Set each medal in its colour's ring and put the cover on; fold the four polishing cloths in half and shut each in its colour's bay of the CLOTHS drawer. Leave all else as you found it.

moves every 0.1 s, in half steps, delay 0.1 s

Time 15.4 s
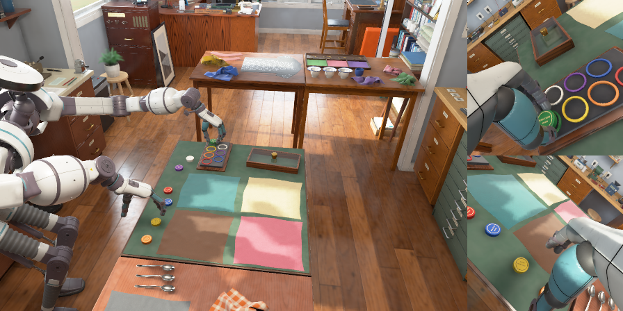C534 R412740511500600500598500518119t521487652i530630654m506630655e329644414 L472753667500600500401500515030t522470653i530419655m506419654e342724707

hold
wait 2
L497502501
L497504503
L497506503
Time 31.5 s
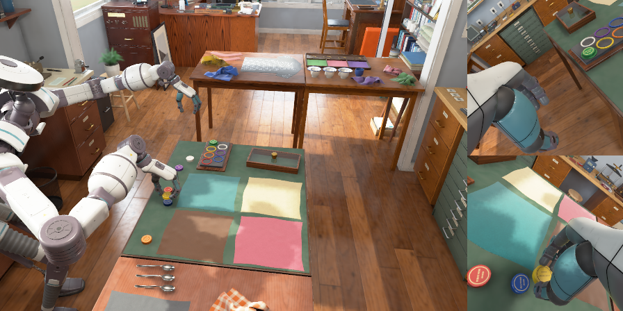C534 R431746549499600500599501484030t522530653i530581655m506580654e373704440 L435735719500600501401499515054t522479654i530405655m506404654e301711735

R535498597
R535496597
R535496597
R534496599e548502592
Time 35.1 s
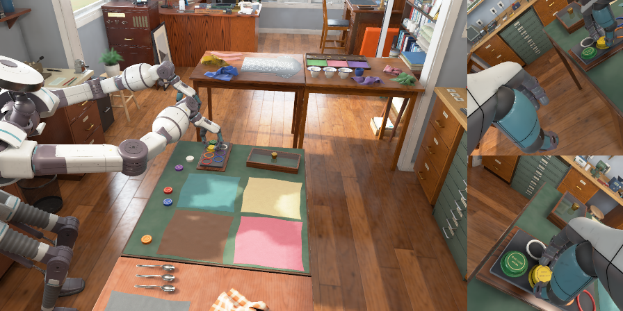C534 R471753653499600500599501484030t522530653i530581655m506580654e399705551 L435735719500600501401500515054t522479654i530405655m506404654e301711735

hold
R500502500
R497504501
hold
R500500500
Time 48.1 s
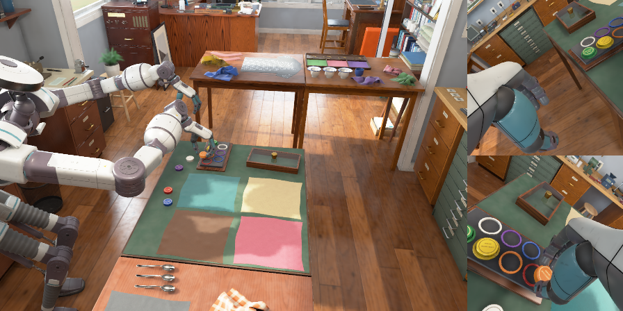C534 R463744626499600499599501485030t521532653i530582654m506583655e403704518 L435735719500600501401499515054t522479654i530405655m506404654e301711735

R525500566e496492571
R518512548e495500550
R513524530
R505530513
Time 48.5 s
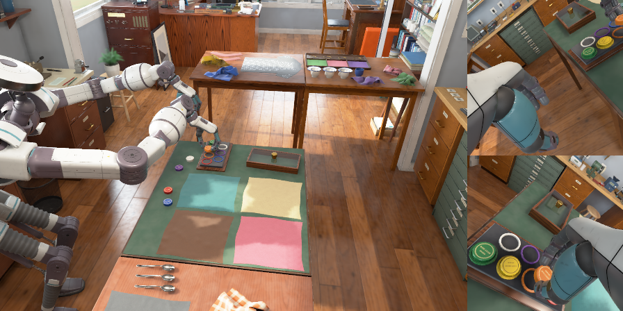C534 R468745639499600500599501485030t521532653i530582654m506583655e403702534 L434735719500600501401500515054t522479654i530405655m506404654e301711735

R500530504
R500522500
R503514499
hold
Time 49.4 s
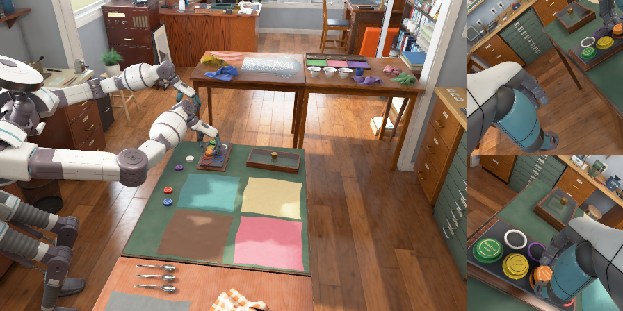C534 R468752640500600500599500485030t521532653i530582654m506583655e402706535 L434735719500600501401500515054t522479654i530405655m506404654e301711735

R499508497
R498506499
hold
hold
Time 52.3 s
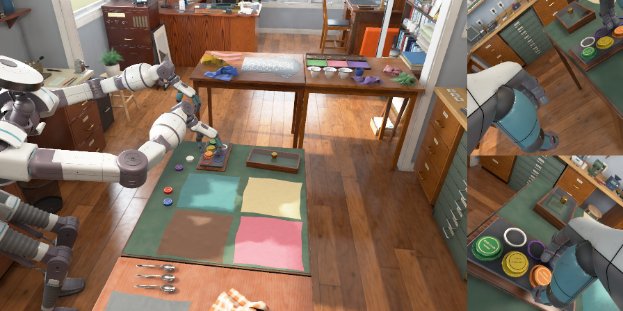C534 R468752640500600500599500485048t521524653i530592654m506592655e402707535 L434735719500600501401500515054t522479654i530405655m506404654e301711735

R498472499
R498480499
R499492502
hold
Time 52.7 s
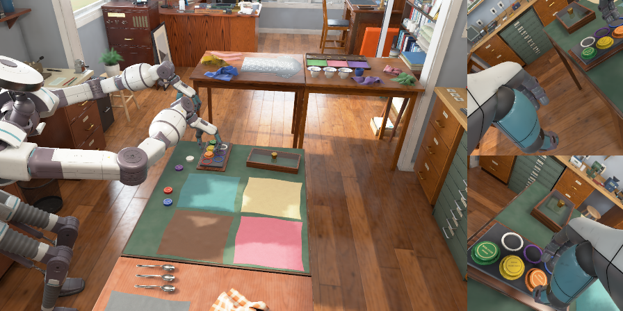C534 R468747639500600500599500485048t521524653i530592654m506592655e403704534 L434735719500600501401500515054t522479654i530405655m506404654e301711735

hold
R495494491t500499500i500501500m500501500
R489490482t500496500i500504500m500504500
R482488472i500504500
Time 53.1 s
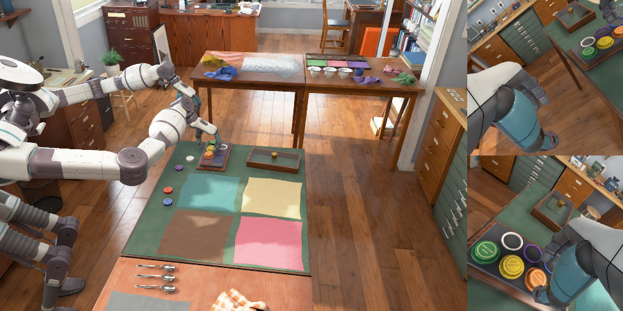C534 R467746639500600500599500485049t521523653i530592654m506593655e403704534 L434735719500600501401500515054t522479654i530405655m506404654e301711735

R475490462
R469492448
R462496439e502506433
R456500429e499506420
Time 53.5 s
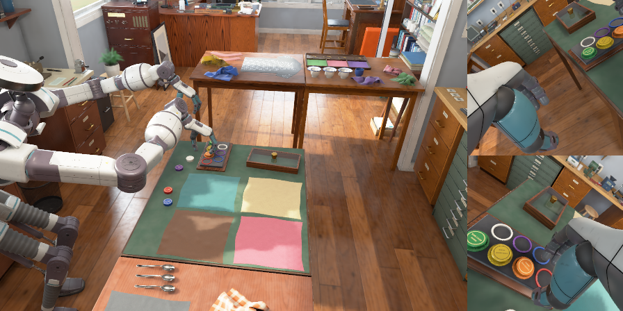C534 R461745630501600500599499485055t521520653i530596654m506596655e403705525 L434735719500600500401500515054t522479654i530405655m506404654e301711735

R450502422e496510417
R447504419e493512415
R449506419e489512418
R451506420e486510419
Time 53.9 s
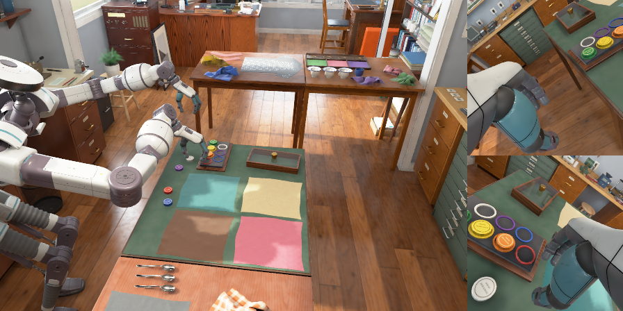C534 R451745614501600501599499485056t521520653i530596654m506596655e402707507 L434735719500600501401500515054t522479654i530405655m506404654e301711735

R450504418e483508417
R448506417e480508418
R448508417e476508418
R448508417e473506419
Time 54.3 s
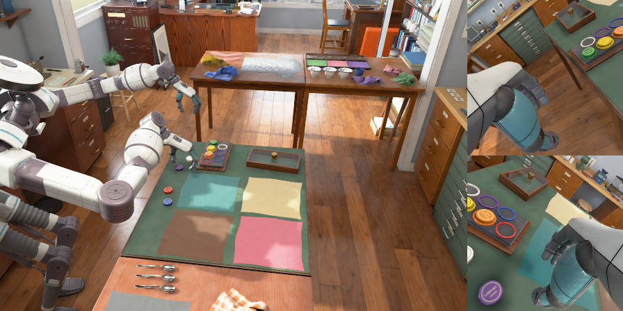C534 R440746597501600501599499485056t521520653i530596654m506596655e399709489 L434735719500600501401500515054t522479654i530405655m506404654e301711735

R450504418e470502420
R452508423e469504424
R456512429e468504430
R468522446e473506448
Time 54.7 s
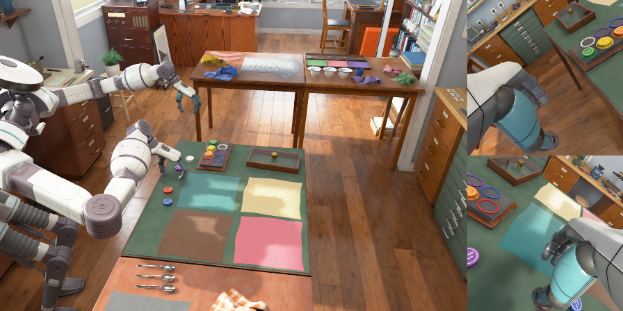C534 R429748580501600501599499485056t521520653i530596654m506596655e392710472 L434735719500600501401500515054t522479654i530405655m506404654e301711735

R481534465
R492542483
R495542491
R496538498
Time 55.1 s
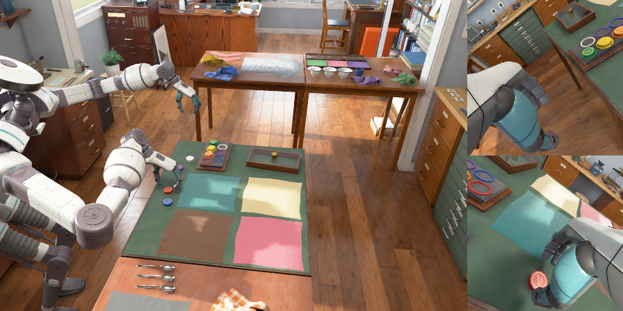C534 R426755574500600500599500485056t521520653i530596654m506596655e387713463 L434735719500600501401500515054t522479654i530405655m506404654e301711735

R496530500
R497518501
R500510500
R503504499
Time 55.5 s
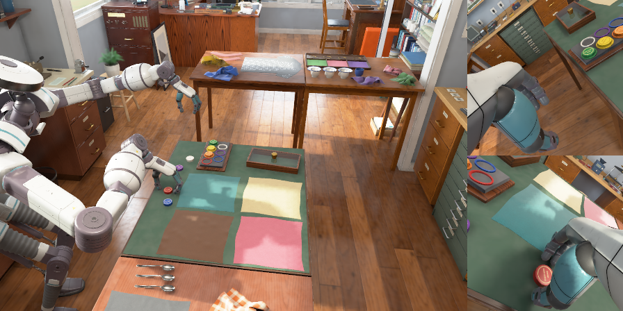C534 R425760573500600500599500485056t521520653i530596654m506596655e386716463 L434735719500600501401500515054t522479654i530405655m506404654e301711735

hold
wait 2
Rt500505500i500497500m500496500
Rt500507500i500495500m500495500
Rm500495500
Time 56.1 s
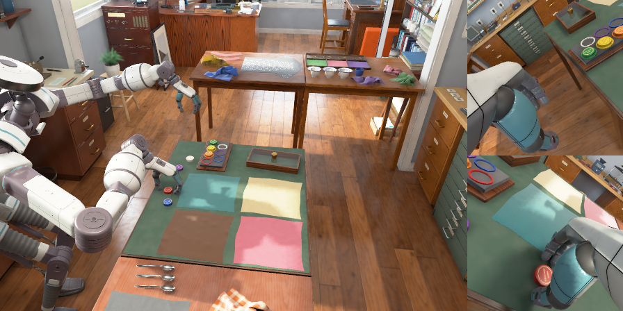C534 R425760573500600500599500485054t521521653i530595654m506596655e386717463 L434735719500600501401500515054t522479654i530405655m506404654e301711735

Rt500505500i500496500m500495500
Rt500504500i500496500m500495500
Rt500504500i500496500m500495500
Rt500504500i500496500m500495500
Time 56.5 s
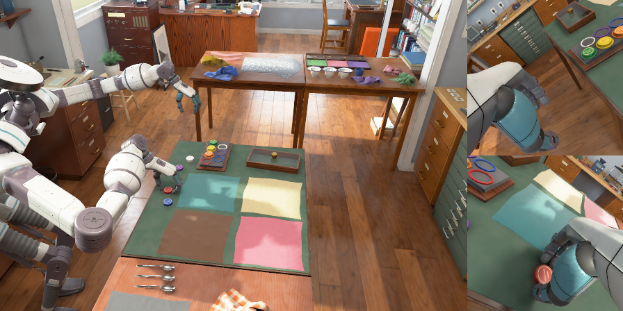C534 R425760573500600500599500485041t521528653i530589654m506589655e386717463 L434735719500600501401500515054t522479654i530405655m506404654e301711735

Rt500505500i500496500m500495500
Rt500499500i500496501m500495500
Ri500496501m500495500
Ri500495500m500500499
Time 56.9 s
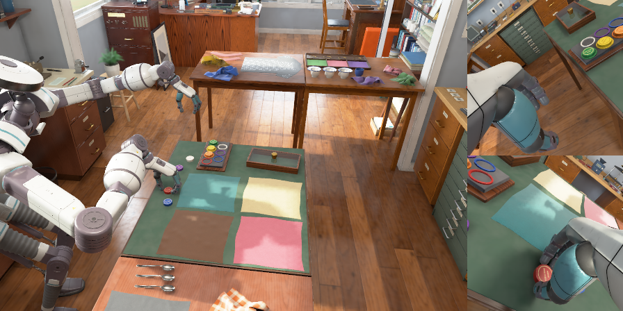C534 R425760573500600500599500485033t521531654i530585655m506583655e386717463 L434735719500600501401500515054t522479654i530405655m506404654e301711735

Rt501507499i500498499m500499499
Rt501513498i500497498m500499499
Rm500497500
Rt500508498m500497499
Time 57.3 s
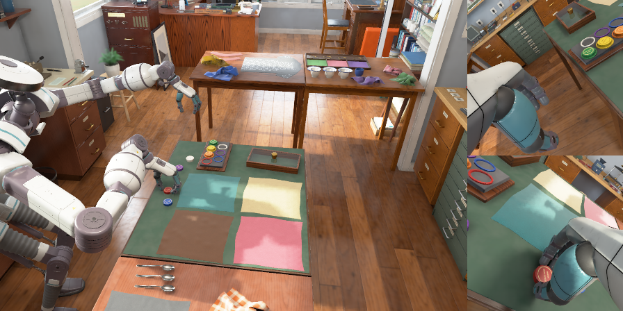C534 R425760573500600500599500485031t522531653i530583655m506582654e386717463 L434735719500600501401500515054t522479654i530405655m506404654e301711735

Rt500508498i500495499
hold
hold
R500492500
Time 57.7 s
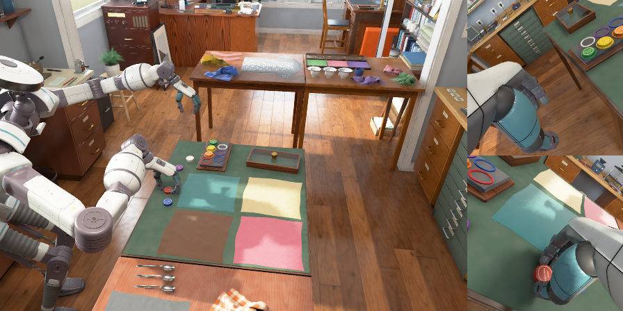C534 R425760573500600500599500485031t522532653i530583654m505582654e386717463 L434735719500600501401500515054t522479654i530405655m506404654e301711735

R501482503e505486502
R502468505e510480507
R505458509e513478510
R510448516e517478521
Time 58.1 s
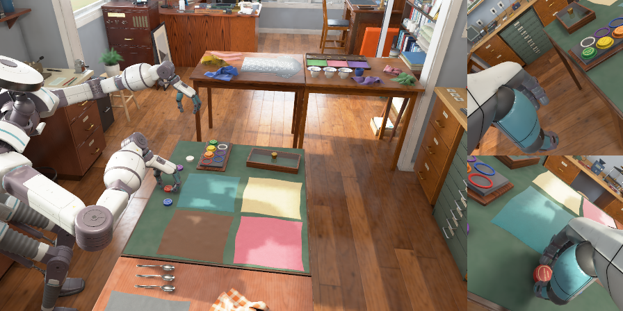C534 R425757574500600500599500485031t522532653i530583654m505582654e387714463 L435735719500600501401500515054t522479654i530405655m506404654e301711735

R519446526t500510498i500494499m501496499e522478534
R531458543t500511498m501495499e528480550
R543472559t500512497i500493498e532486565
R552486574m500495498e534490579
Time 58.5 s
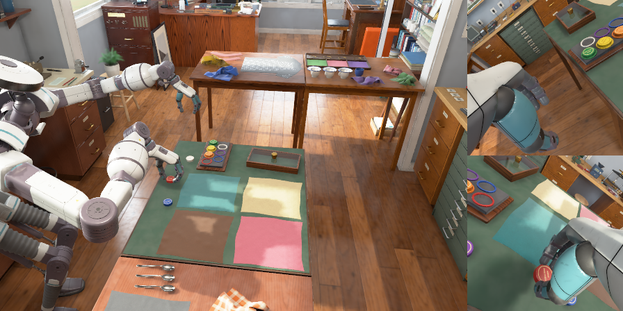C534 R429747579500600500599500485030t521532653i530583655m506583655e391710469 L434734719500600501401500515054t522479654i530405655m506404654e301711735

R557494581e532494583
R560498580t501512498e528496583
R562498577e524494582
R563498579e522492582
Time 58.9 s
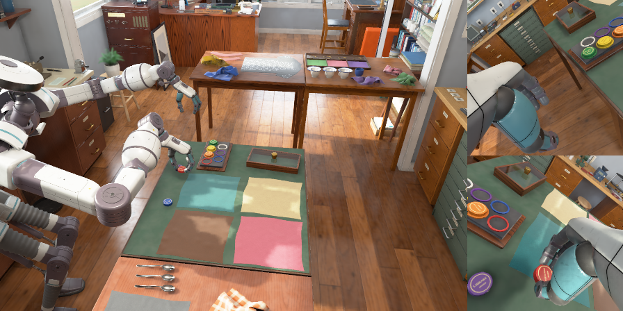C534 R441745595499600500599501485030t521532653i530583654m506582654e398709486 L435735719500600501401499515054t522479654i530405655m506404654e301711735

R564498582e518490585
R564498582e516488586
R562496577
R555500567
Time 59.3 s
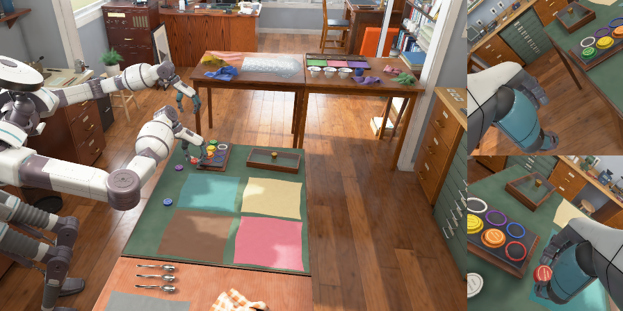C534 R454745612499600500599501485030t521532653i530583654m506582654e402706504 L435735719500600501401500515054t522479654i530405655m506404654e301711735

R545502556
R530512540
R519520526
R510526511
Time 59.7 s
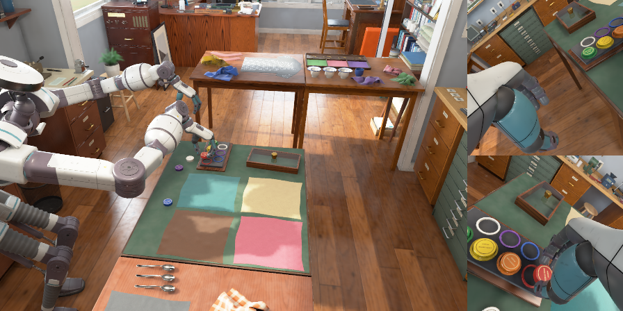C534 R464746624499600500599501485030t521532653i530583654m506582654e403705518 L435735719500600501401500515054t522479654i530405655m506404654e301711735

R505526502
R503520499e500504500
R500512500
hold
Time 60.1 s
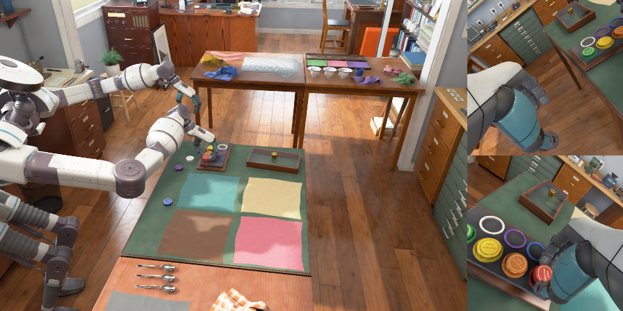C534 R465751626500600500599500485030t521532653i530583654m506582654e403708520 L435735719500600501401500515054t522479654i530405655m506404654e301711735

hold
hold
R501504498
R502510496
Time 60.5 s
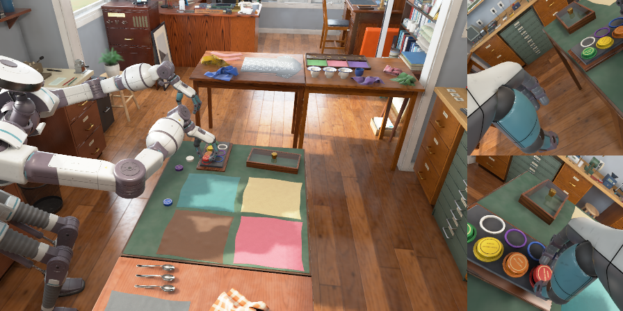C534 R465751626500600500599500485030t521532653i530583654m506582654e403708520 L434735719500600501401500515054t522479654i530405655m506404654e301711735

R501512494
R501510494
Ri499494499m501494498
hold
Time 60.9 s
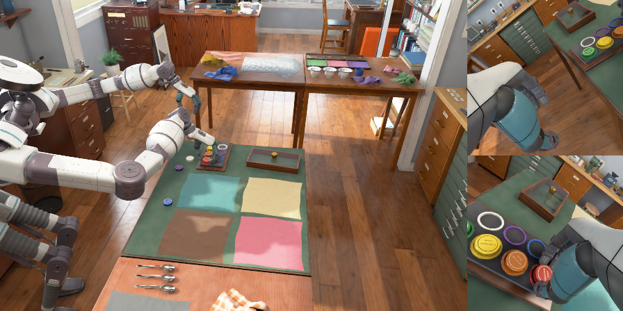C534 R466754625500600500599500485030t522532653i530583654m506582654e403709519 L434735719500600501401500515054t522479654i530405655m506404654e301711735

hold
R500502500
R498504499
hold
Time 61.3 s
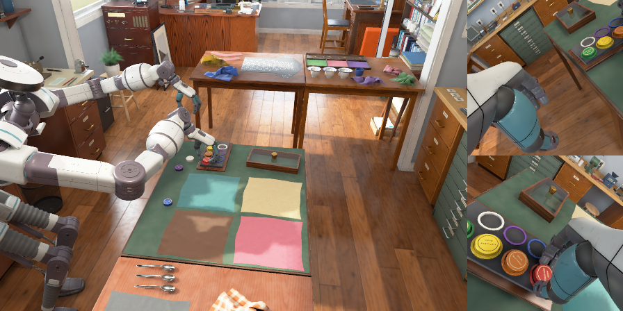C534 R466754625500600500599500485030t522532653i530583654m506582654e403709519 L434735719500600501401500515054t522479654i530405655m506404654e301711735

hold
Rt501509498i500495499m500496499
Rt500503500i500498500m500499500
Rt500499500i500501500m500501500
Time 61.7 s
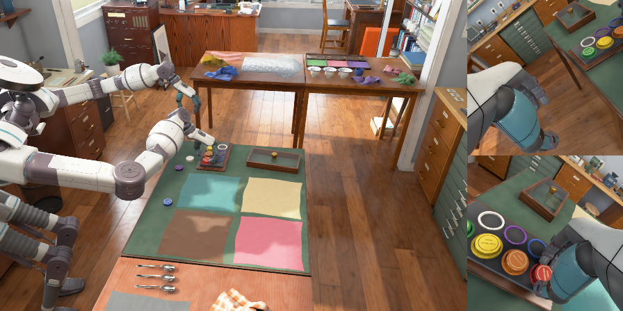C534 R465754625500600500599500485030t522532654i530583655m506582654e403709519 L434735719500600501401500515054t522479654i530405655m506404654e301711735

hold
Rt500499500i500501500m500501500
R500502500i500501500m500502500
Rt500497500i500503500m500504500
Rt499493499i500507499m500509500
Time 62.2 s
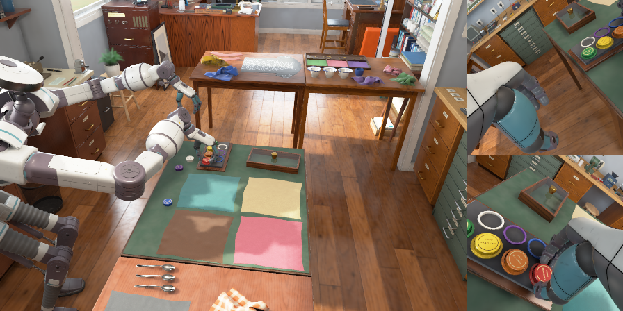C534 R465754625500600500599500485034t522530654i530586655m506583654e403709519 L434735719500600501401500515054t522479654i530405655m506404654e301711735

Ri500507500m500511501
Ri500504500m500510501
Rt500499500m500503500
Ri500502500m500499500
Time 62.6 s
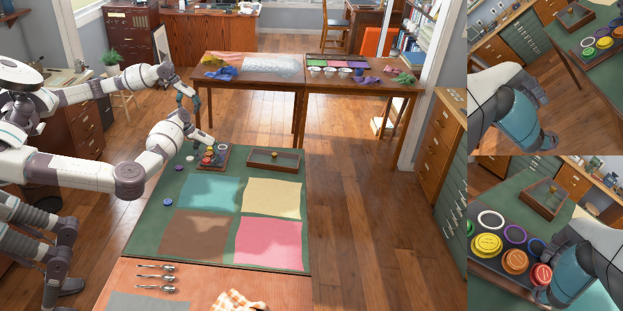C534 R465754625500600500599500485049t521523653i530591654m506595654e402709519 L434735719500600501401500515054t522479654i530405655m506404654e301711735

hold
R502496501i499503500
R502492501
R500486500
R500480500i500500501
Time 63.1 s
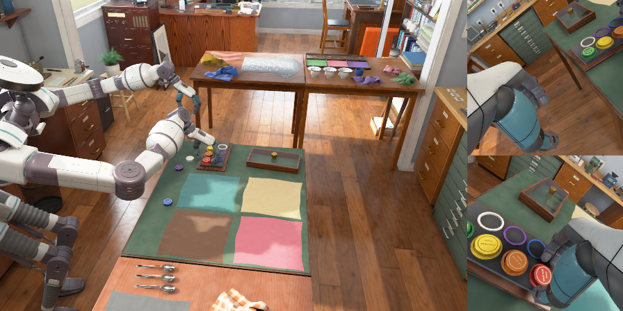C534 R466753625500600500599500485049t521524653i529593654m506593654e403709519 L434735719500600501401500515054t522479654i530405655m506404654e301711735

R501472498i501499500
R501470498
R501482498
R500494500
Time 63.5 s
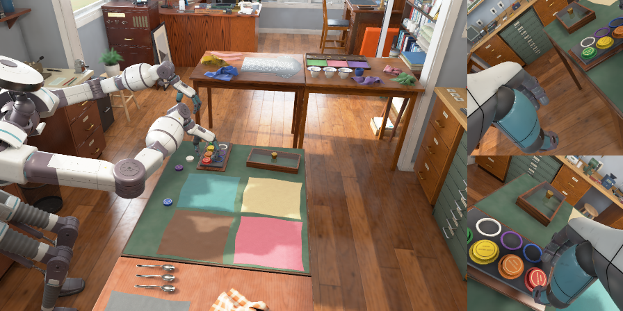C534 R466748624500600500599500485048t521524653i530592654m506593654e403707519 L434735719500600501401500515054t522479654i530405655m506404654e301711735

hold
hold
R497496492
R492490483e502488481
R486486469498502499500
